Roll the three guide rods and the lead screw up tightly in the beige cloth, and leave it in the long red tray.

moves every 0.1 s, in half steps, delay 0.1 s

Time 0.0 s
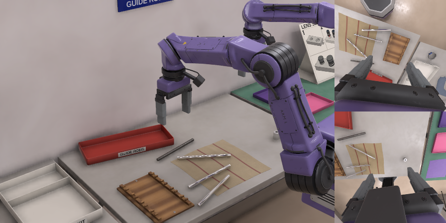C528 R569678668501600500571499570094e641620623 L500678581499600500429499429094e560613524

hold
B505500500
B517500500
B532500500
B546500500
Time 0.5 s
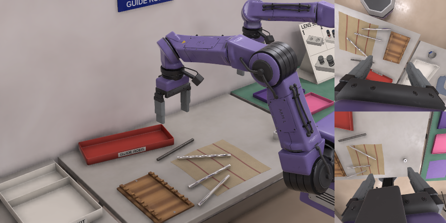C528 R567677670501600501571499570094e639620624 L498677583498600500429499429094e558613526

B556500499
B559500499
B556500499
B547500500
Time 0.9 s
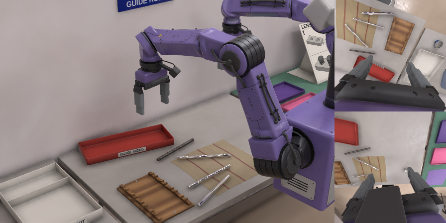C528 R550679687501600500571499570094e624620639 L480679601499600500429499429094e543613541

B533500500
B517500500
hold
hold
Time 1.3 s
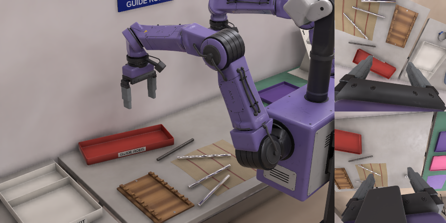C528 R542679696502600500572499570094e614620650 L472679610499600499429499429094e533613551

hold
hold
hold
hold
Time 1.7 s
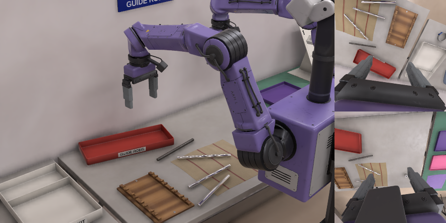C528 R543678695501600500572499570094e614620650 L473678609499600500429499429094e533613551

hold
hold
hold
hold
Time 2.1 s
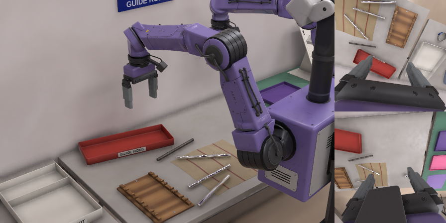C528 R543678695501600500572499570094e614620650 L473678609499600500429499429094e533613551

hold
R500494500e500494500 L500494500e500494500
R501480498e500480500 L501480498e500480500
R501462498e500464500 L500462500e500464500
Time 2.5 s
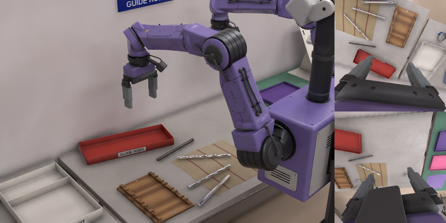C528 R543678695501600500572499570094e614620650 L473678609499600500429499429094e533613551

R500444500e500452500 L500444500e500452500
R500434500e500448500 L500434500e501446498
R500438500e500446500 L500438500e501446498
R500442500e500446500 L500442500e500446500
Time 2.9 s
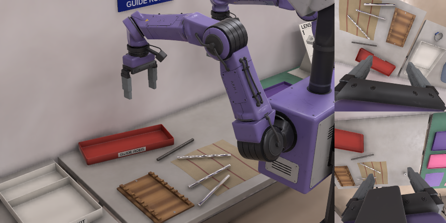C528 R543667695501600500572499570094e614611650 L473667609499600500429499429094e533604551

R500446500e500446500 L500448500e500446500
R500446500e500446500 L500446500e500446500
R500448500e500446500 L500448500e500446500
R500452500e500446500 L501452498e500446500
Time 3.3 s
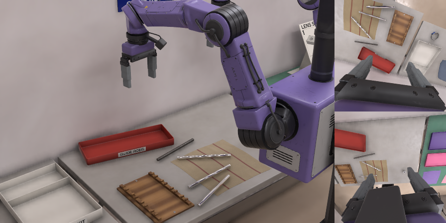C528 R543658695501600500572499570094e614602650 L473658609499600500429499429094e533595551

R500464500e500450500 L501462498e500450500
R500480500
hold
hold
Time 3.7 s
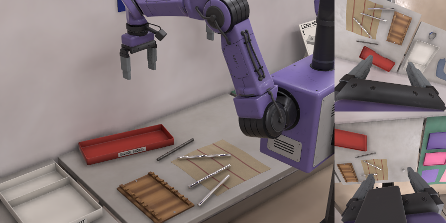C528 R543653695501600500572499570094e614595650 L473653609499600500429499429094e533588551

hold
hold
hold
R499504492500498500500 L504506498500504500500
R496510486500496500497 L508516496500508500497
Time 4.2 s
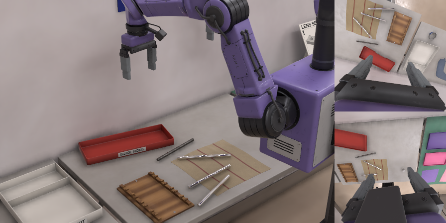C528 R543653695501600500572499570094e614596650 L473653609499600500429499429094e533588551

R491518477500492500507 L515528494500512500500
R489522470500490500500 L521534491500514500497
R488528464500488500497 L526540488500518500500
R487534460500488500494 L529546488500520500497
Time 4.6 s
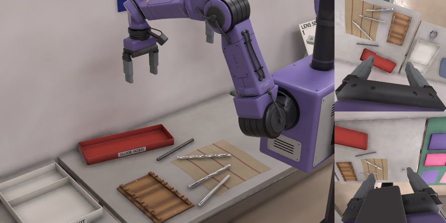C528 R541657691501600500568499573089e614595648 L475658608499600500424499435088e534588549

R485538456500486500500 L531552485500524500500
R483542452500484500497 L533556483500526500496
R481546445500482500500 L535562483500528500500
R481552442500482500496 L537568484500530500496
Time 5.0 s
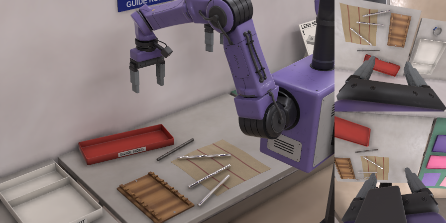C528 R539662684501600500563499578082e613594646 L480666606499600500417499444081e535587547

R481556439500482500500 L541572482500532500500
R481560442500480500496 L544574482500532500495
R480562444499478502500 L548576480500534500500
R478566442499478502495 L549576479500534500495
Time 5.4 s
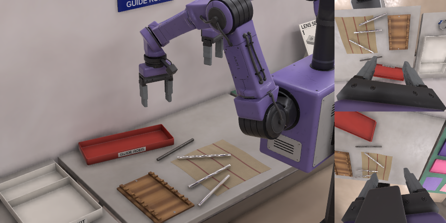C528 R535673673502600501553499585074e610595643 L487680602499600500407499463072e534587544

R479570441499478502500 L551580480500536500500
R481574439500478500496 L551582483500538500496
R482576443500476500500 L552584481500538500500
R483578446500476500496 L554582483501538498495
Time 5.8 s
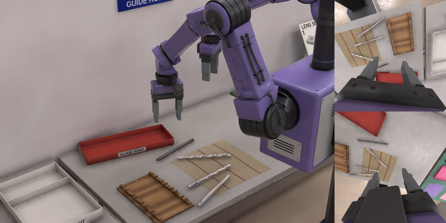C528 R532685663501600501541499591065e605597641 L496694599498600500401498484063e532587544

R486580449500476500500 L555582481501536498500
R487580447500478500495e469524503 L555580481500536500496
R489580451500478500500 L555578481500536500500
R489580454499478502496e470530514 L555574481500538500495
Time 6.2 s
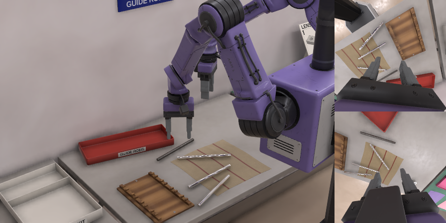C528 R529697655502600501529499596056e601600640 L504706596499600501400499503054e529589546

R489580460499478502500e469536515 L555572481500536500500
R490580463499478502497e469540524 L555570481500536500497
R491578467502480501500e471544525 L555568484500532500500
R492578472502480501497e473546529 L553566484500532500496
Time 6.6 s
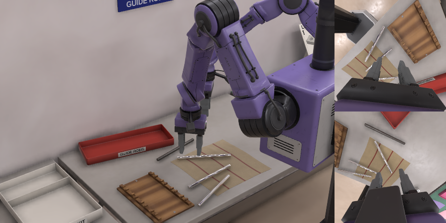C528 R527713647501600500515499599049e594608644 L514720593499600501404499527046e527592557

R494574476502482501500e474546522 L553562484501530498500
R495572481499482502497e473546519 L550558484501528498500
R497568482499484502500e476542513 L546552486501526498500
R499562483499486502500e479542516 L541546485500524500495
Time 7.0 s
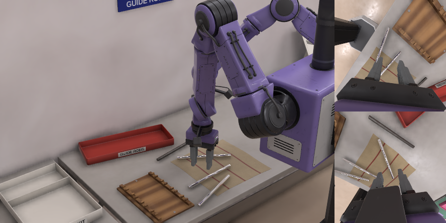C528 R526724643501600501505499600043e590614647 L522730591499600501409499542042e528596565

R500554487500488500500e483540517 L537540490500520500500
R501548490500488500497e488540521 L533536491500518500500
R501540493500490500507e491532516 L526530493500514500500
R501532496500492500500e492524509 L519522495500512500500
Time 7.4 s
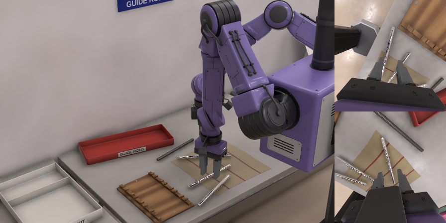C528 R526735641501600501496499600040e586623651 L529738589499600501416499554037e534601578

Re495512503 L513514498500508500500
R501508498 L507506498
hold
hold
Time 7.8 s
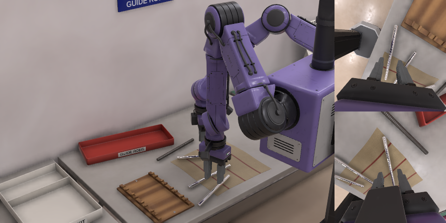C528 R526738640501600501493499600040e586625651 L531741588500600501418499558037e535602580

hold
hold
hold
R500506500500500500503 L500506500500500500503
R500514500500500500496 L499512502500500500497
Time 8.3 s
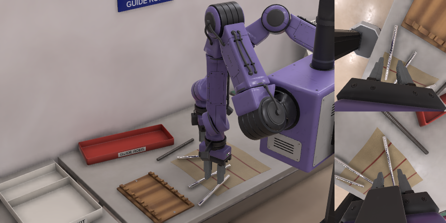C528 R526739640501600501494499600043e585625651 L532741588500600501418499558040e535603580

R502526501 L499522502
R502534501500500500492e492524506 L502528501500500500492
R502540501e492530509 L502534501
R502542501e494534513 L502534501
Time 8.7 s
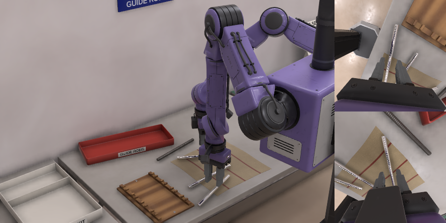C528 R526744640501600501493499600033e584629652 L532745589500600501418499558032e536607585

R502530501e497524510 L500524500
Re498512506 Le494512508
L500502500
Le487500494
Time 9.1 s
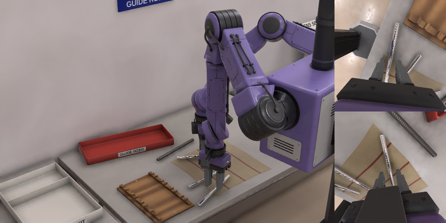C528 R526748640501600501494500600033e583632653 L532748589500600501418499558032e536610588

hold
Le485500493
hold
hold
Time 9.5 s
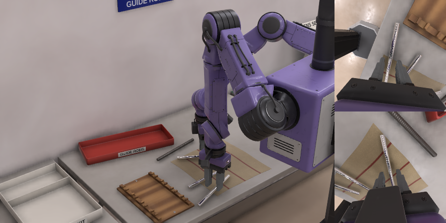C528 R527748640501600501494499600033e583632653 L532748589500600501418499558032e534610587

R500506500502500501503 L500504500500500500503e486506498
R500518500 L502514501e483514504
R500528500500500500494 L502522501500498500495e481522510
R500530500e495526509 L503524500e488524514
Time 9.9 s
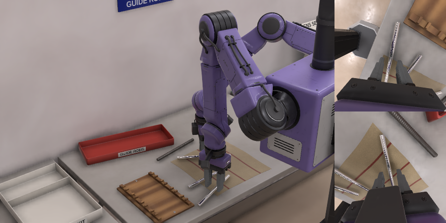C528 R527749640501600501494499600036e583632653 L532749589500600501418499558034e532610586

R500522500e498522512 L500518500e494518510
L502510501
hold
hold
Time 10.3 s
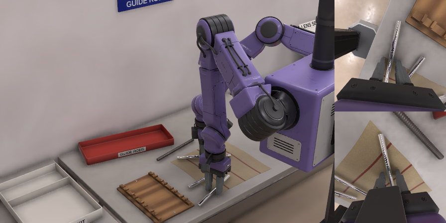C528 R527753640501600501494499600030e582636654 L532752589500600501418499557030e530614588

R500500500
R499500502500500500486 L500500500500500500486
hold
hold
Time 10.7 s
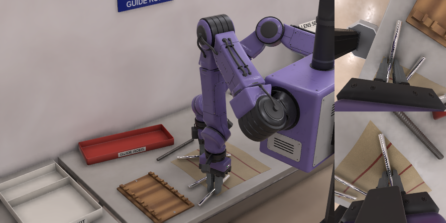C528 R526753641501600501494499600016e582636654 L532753589500600501418499557016e530614589

hold
R501500498500500500490 L500500500500500500491
hold
hold
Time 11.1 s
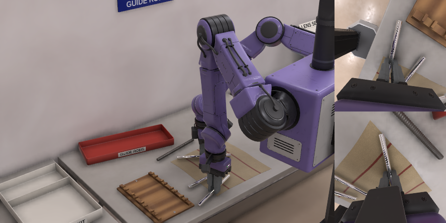C528 R526753640501600501494499600012e582636654 L532753589500600501418499557012e530614589

R500500500
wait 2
R500492500 L500494500
R498486499 L500488500
R498480499 L500480500
R500478497 L501474498
R503482500500494500500 L500472500
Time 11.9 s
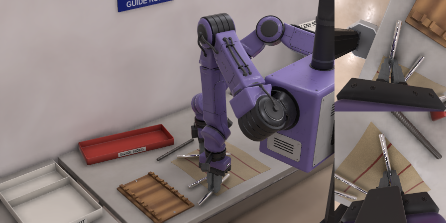C528 R526751640501600501494499600012e583634654 L532751589500600501418499557012e532611587

R503488500500488500500 L500470500
R504494501500478500500 L500474500
R507498501500472500500 L500478500
R510500501500464500500
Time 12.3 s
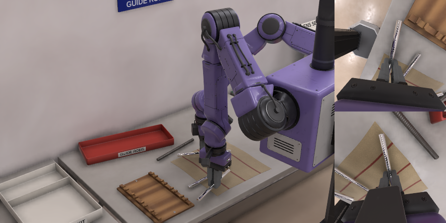C528 R527749640501600501485499599012e584634655 L532746589499600501418499557012e534607584

R512500502500460500500
R512498502500458500500
R510498503500458500500
R510498501500460500500
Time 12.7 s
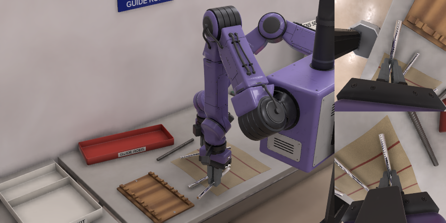C528 R528749641501600501466499594012e585634657 L532745589500600501418499557012e534606584

R510500501500464500500
R508500499500470500500e509508518
R506500500500478500500
R503504500500486500500
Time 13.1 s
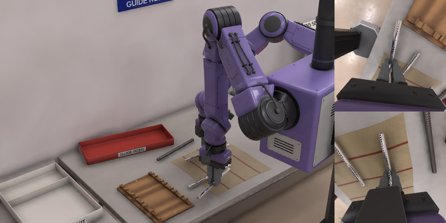C528 R530749641501600501444499583012e587635660 L532745589500600501418499557012e534606584

R502508501
R502512501
R499514502 L500498500
R500514500
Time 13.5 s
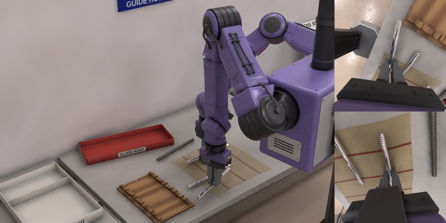C528 R531751641501600501441499580012e586636661 L532745589500600501418499557012e534606584

R500512500
hold
hold
hold
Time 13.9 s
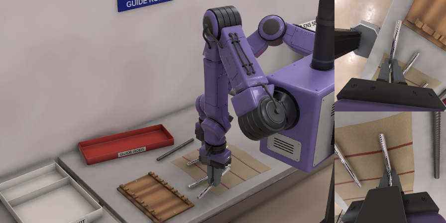C528 R530753641500600501441499581012e586638660 L532745589500600501418499557012e534606584

R500500500500500500514
hold
R500500500500500500486
hold
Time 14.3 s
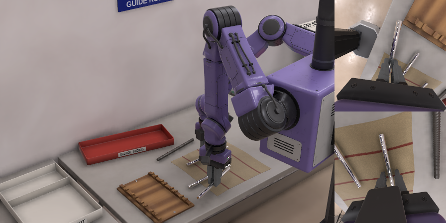C528 R530753641500600501441499581026e586638660 L532745589500600501418499557012e534606584

hold
hold
R500500500500500500507
hold
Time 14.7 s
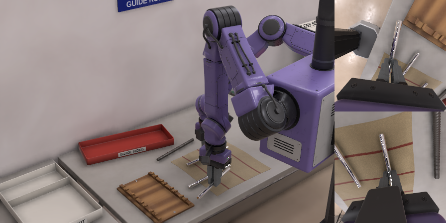C528 R530753641500600501441499581014e586638660 L532745589500600501418499557012e534606584

hold
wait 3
R503498500
R503488500
R503478500
